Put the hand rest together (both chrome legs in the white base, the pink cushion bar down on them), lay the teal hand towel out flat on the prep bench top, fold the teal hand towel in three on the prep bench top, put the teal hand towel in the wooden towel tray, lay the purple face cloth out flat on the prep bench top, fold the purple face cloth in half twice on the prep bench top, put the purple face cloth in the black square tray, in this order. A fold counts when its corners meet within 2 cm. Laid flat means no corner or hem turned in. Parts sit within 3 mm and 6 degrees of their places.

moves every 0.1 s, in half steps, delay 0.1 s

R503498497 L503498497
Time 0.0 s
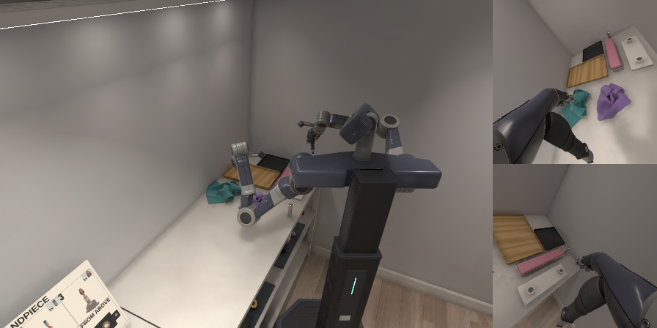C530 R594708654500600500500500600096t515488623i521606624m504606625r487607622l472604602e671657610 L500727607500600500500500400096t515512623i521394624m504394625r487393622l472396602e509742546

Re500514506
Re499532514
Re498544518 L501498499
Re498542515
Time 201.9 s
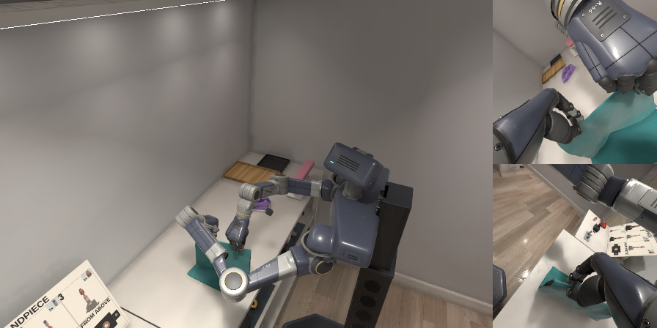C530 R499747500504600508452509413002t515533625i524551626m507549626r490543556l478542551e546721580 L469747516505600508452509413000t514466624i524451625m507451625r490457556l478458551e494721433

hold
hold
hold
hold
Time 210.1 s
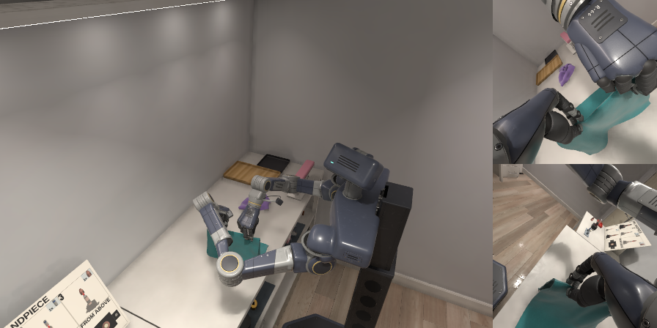C530 R509751520499600501452500412002t515533625i524551626m507549626r490543556l478542551e562733599 L479750536500600500452501412000t514466624i524451625m507451625r490457556l478458551e491717446

hold
hold
hold
hold
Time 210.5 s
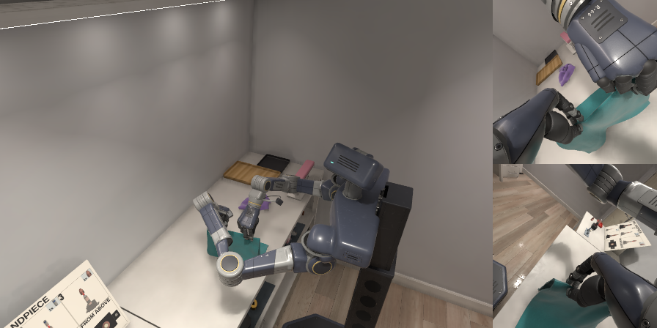C530 R509751520499600501452500412002t515533625i524551626m507549626r490543556l478542551e562733599 L479750536500600500452501412000t514466624i524451625m507451625r490457556l478458551e491717446

hold
hold
hold
hold
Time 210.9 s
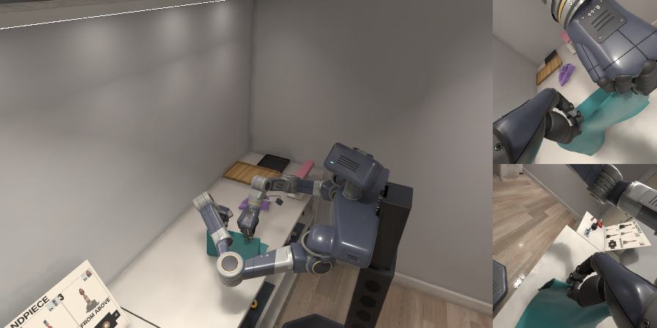C530 R509751520499600501452500412002t515533625i524551626m507549626r490543556l478542551e562733599 L479750536500600500452501412000t514466624i524451625m507451625r490457556l478458551e491717446

hold
hold
hold
hold
hold
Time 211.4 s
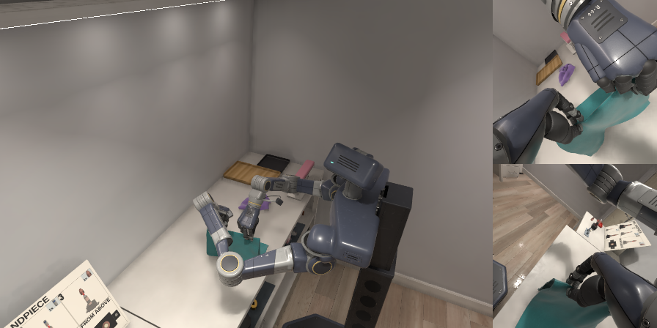C530 R509751520499600501452500412002t515533625i524551626m507549626r490543556l478542551e562733599 L479750536500600500452501412000t514466624i524451625m507451625r490457556l478458551e491717446

hold
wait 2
R504502502 L503502503
R505504506497500500500 L505504509499502501500
R506508513496502501500 L509510516497502503500
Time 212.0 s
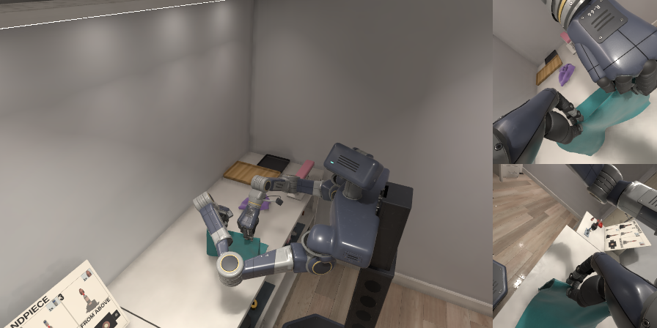C530 R509751521499600501452500412002t515533625i524551626m507549626r490543556l478542551e562733599 L479751537500600500452501412000t514466624i524451625m507451625r490457556l478458551e491717446

R510512520494502503500 L512516522497502503500
R516518526493502504500 L513522526497504503500
R515520532494502505500 L514524530494504503500
R517522531493500504500 L517522531494502503500
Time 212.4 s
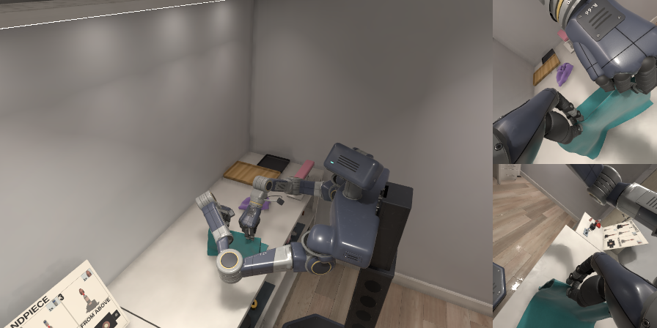C530 R511754525498600496451496413002t515533625i524551626m507550626r490543556l478542551e568739602 L481754541499600498450498414000t514466624i524451625m507451625r490457556l478458551e491718450

R520526531493500504500 L518522529494502505500
R520528531491500505500 L517522528494502505500e500494533
R518526529490500507500 L516520529494500505500
R517524528491500505500 L516520529494500505500
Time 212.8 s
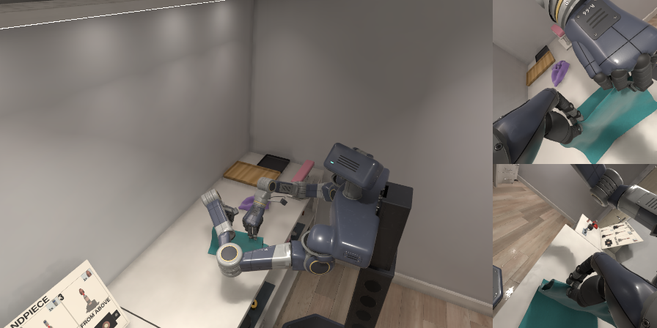C530 R514760531494599490451488414002t515533625i524551626m507550626r490543556l478542551e580748604 L484760548496600493448492415000t514466624i524451625m507451625r490457556l478458551e491718458

R517524528491500505500e554530500 L516524526494500505500
R516524526488500505500 L514524525493500504500
R516524526488500505500 L513524526493500504500
R514526525490500507500 L514526525494500505500
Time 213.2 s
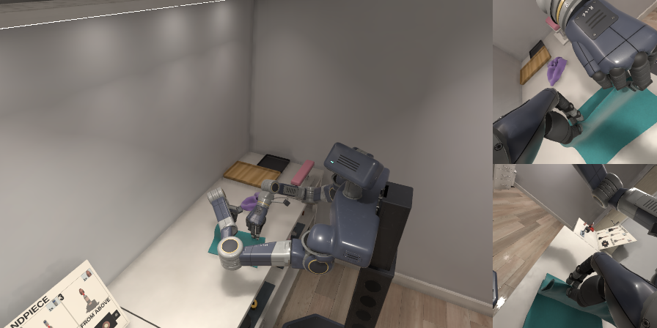C530 R517765538489598482451479415002t515533625i524551626m507550626r490543556l478542551e592756604 L487765554493599488449486415000t514466624i524451625m507451625r490457556l478458551e491717465

R514526525490500507500 L516528523494500505500
R514528525488500505500 L513528523491500505500
R514530525488500505500 L512530522491500505500
R514532525490500507500 L514530522493500507500
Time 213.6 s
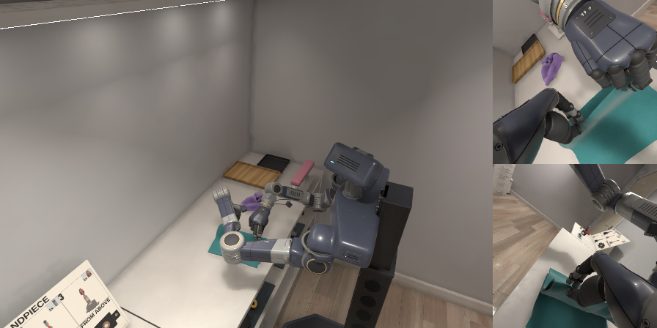C530 R520771543484595473453469417002t515534625i524551626m507550626r490543556l478542551e604764599 L490771559489598482450479416000t514466624i524451625m507451625r490457556l478458551e493718473

R516532523488500508500 L514530522493500507500
R516532523487500506500 L513530520491500505500e515500540
R513532520487500506500 L512532519491500505500
R510530518490500507500e524518476 L509530516493500507500
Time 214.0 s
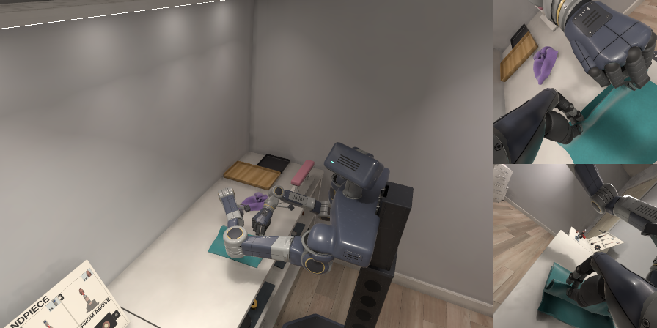C530 R523778549479591465455459421002t515534625i524551626m507550626r490543556l478542551e613771591 L492778564485596475451471418000t514466624i524451625m507451625r490457556l478458551e496719481

R509526513491500505500 L506526513494500505500
R507518507493500504500 L505516509496500504500
R504510502 L504510504
L504504502
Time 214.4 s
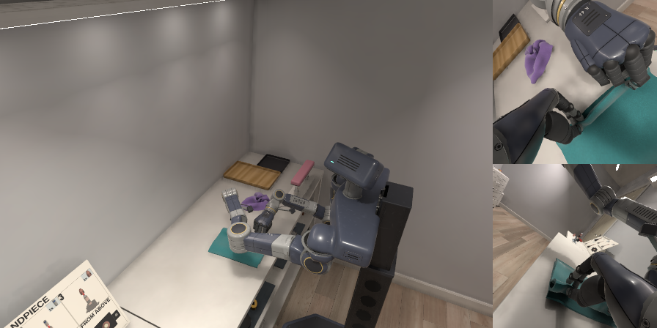C530 R524784552475587458457451425002t515534625i524551626m507550627r490543556l478542551e618775585 L494784567482594470452465420000t514466624i524452625m507451625r490457556l478458551e499720487

R503502497500500500500
hold
hold
hold
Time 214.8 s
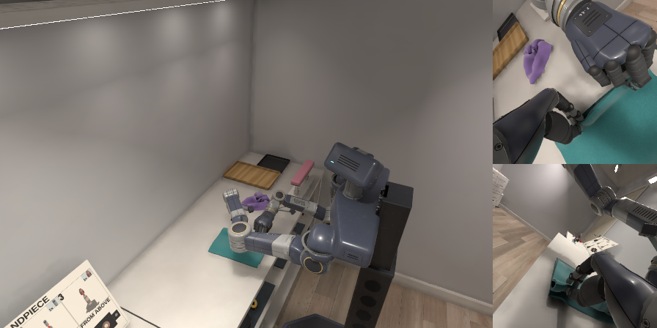C530 R525785552475587457457450425002t515534625i524551626m507550627r490543556l478542551e618775584 L494785568482594470452465420000t514466624i524452625m507451625r490457556l478458551e499721488

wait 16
R499494496 L499496496
R497490494501498499500 L498490491501500499500
R495480488504500496500 L496480487504500499500
R495472483507500496500 L494474484506500497500e488488478
